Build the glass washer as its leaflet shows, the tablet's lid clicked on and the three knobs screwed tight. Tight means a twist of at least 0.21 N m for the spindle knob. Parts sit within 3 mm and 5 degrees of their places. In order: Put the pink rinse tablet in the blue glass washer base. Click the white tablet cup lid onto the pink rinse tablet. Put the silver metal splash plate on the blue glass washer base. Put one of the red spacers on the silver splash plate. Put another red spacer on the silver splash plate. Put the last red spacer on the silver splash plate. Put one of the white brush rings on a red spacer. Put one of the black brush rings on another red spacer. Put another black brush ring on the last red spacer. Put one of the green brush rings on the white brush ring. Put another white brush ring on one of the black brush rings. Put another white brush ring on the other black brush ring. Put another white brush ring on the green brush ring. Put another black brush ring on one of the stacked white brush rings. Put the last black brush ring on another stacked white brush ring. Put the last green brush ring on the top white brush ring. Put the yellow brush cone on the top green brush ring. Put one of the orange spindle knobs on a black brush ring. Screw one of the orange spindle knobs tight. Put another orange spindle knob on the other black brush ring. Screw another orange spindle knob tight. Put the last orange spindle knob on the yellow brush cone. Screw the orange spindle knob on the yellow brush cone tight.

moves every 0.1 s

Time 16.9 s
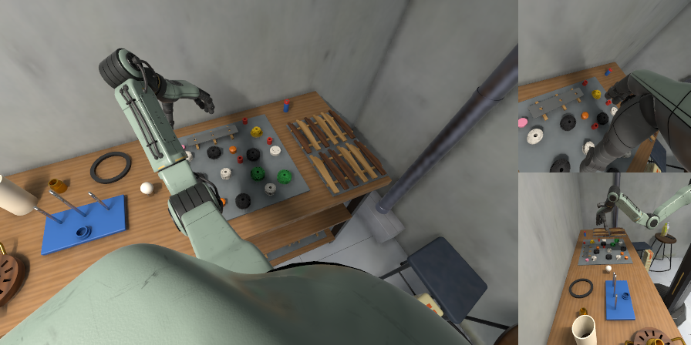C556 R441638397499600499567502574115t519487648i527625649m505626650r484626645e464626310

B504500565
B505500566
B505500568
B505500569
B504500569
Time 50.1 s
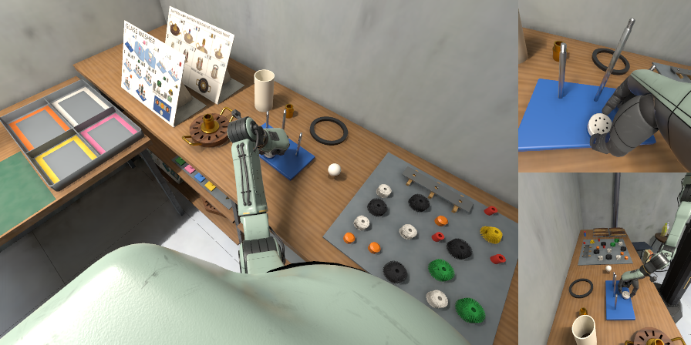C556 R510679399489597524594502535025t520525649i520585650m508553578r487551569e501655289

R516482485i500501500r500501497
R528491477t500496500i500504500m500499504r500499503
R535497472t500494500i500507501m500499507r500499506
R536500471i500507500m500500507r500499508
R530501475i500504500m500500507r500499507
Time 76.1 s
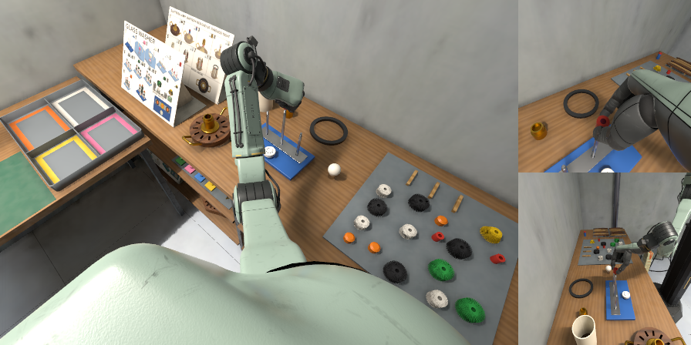C556 R522635411505591542599502483007t520538649i521575650m508554576r487551568e497633317

R500500499
hold
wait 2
R499501500
R498503501
R498508502
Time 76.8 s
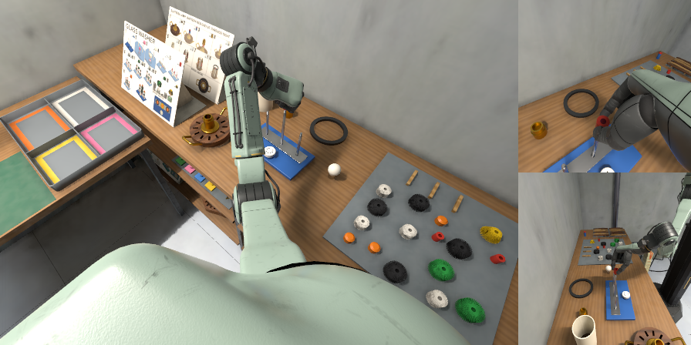C556 R522635411505591542599502483007t520538649i521575650m508554576r487551568e497633317

R499512501
R500516501
R500520501
R501530500
R501541500
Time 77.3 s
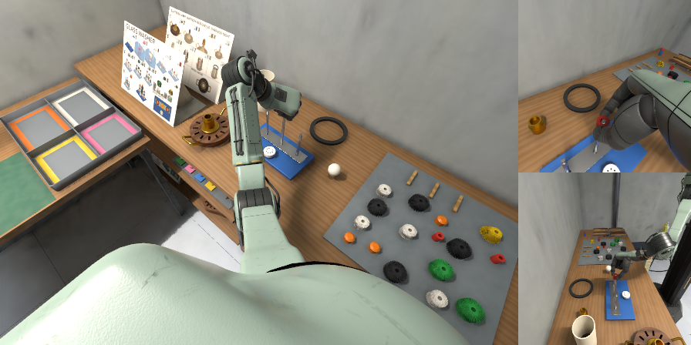C556 R521646412505591542599502483007t520538649i521575650m508554576r487551568e498637313

R500547499
R499548499
R500548500
R501546501
R501539501
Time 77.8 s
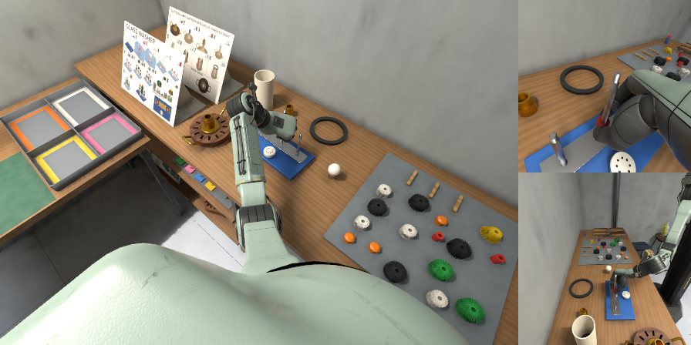C556 R521673412505591542599502483007t520538649i521575650m508554576r487551568e499643306

R501529500t502511497i502489497r500501500
R501516500t501504499i501496499
R500506500t501500500i500501500r500499500
R500501500t500499500r500499500
R500500500i500501500
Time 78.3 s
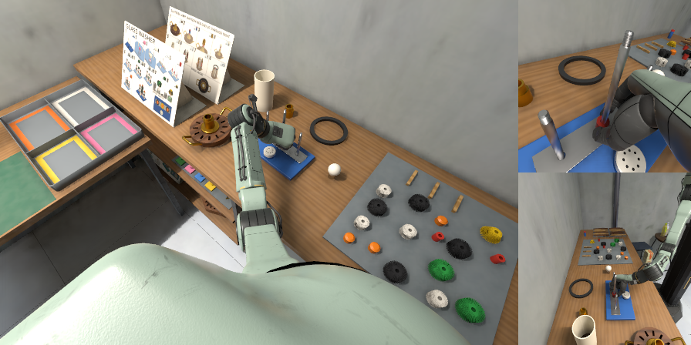C556 R521681412505591542599502483010t520536649i521576650m508554576r487550568e499645304

Rt500499500i500501500
Rt500497500i499503500
Rt500493500i499506500m500499503r500499503
Rt500494500i499505500m500499504r500499506
Rt500497500m500499509r500500508
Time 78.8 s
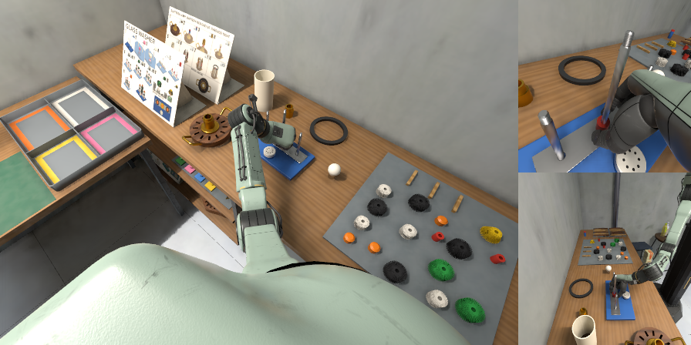C556 R521681412505591542599502483018t519530649i520582650m508553579r487550570e499645304

R500498500m500500506r500499507
R499489499m499500505r500499506
R497481495501500498500m499500503
R494484482503499495500
R493492467505499493500t500499500i500501500m500500503r500500501
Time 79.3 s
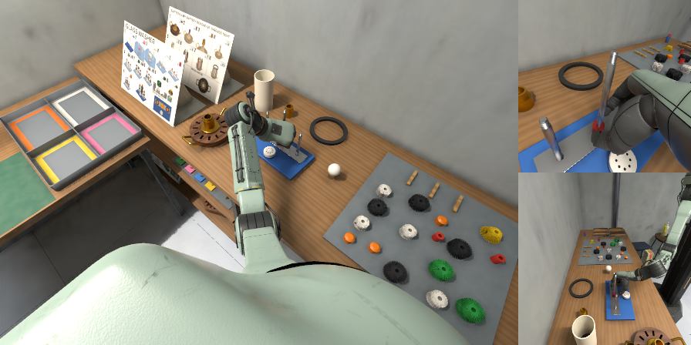C556 R520675408508589544599499484019t519530649i520583650m508553586r487548579e498647301

R502498457505499493500
R514501452505499493500m500500502
R525501451504500495500m500500502
R530500453502500498500
R534499457
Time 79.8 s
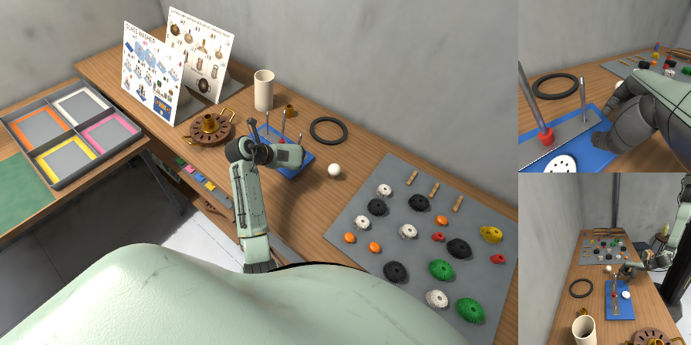C556 R529674384515584552599491485020t519529649i520584650m508552589r487548580e503662275

R535498461501501500500t500499500
R536499463
R538500464500501501500
R539500465499500502500
R541500464
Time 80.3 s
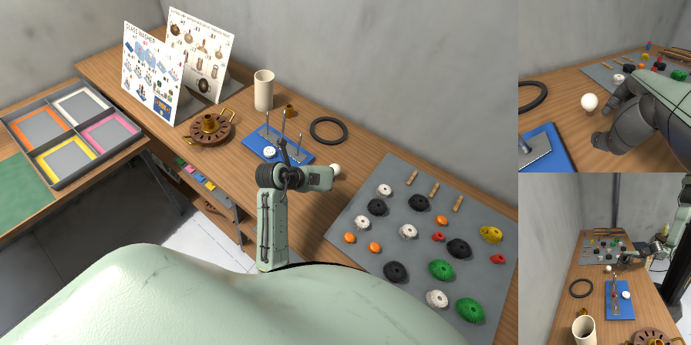C556 R550673363513584552599494485021t519528649i520584650m508552590r487548580e509666256

R542499465499501501500
R543499467499502502500
R544500468
R544500468499501501500t500499500i499501500
R543499468499502502500
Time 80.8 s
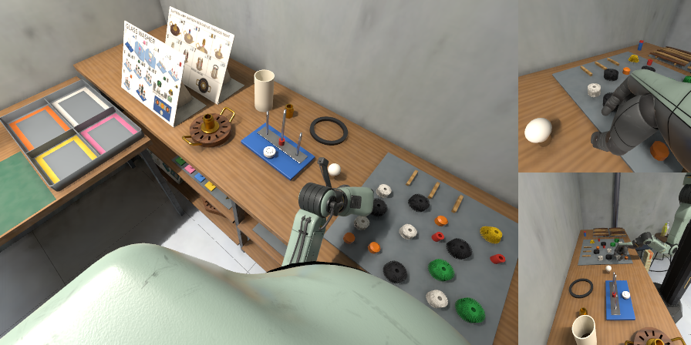C556 R574673345510586551599497485021t519528649i520584650m508552590r487548580e510667244

R543498469499502501500
R543498471499502501500
R542499472498502501500
R543499473498502501500
R545500473498502501500
